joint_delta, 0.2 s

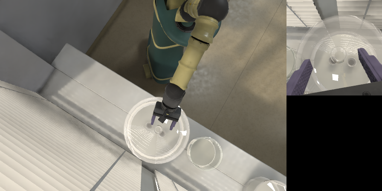R joints 14 26 -20 102 26 19 158, 588 -288 439, 51 -29 -81, -48 -88 1, 80. Torso joints 826. Camera 590 -379 1408, -16 4 -99, 23 97 0

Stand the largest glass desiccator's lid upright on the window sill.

R495496492497500508501500 T479
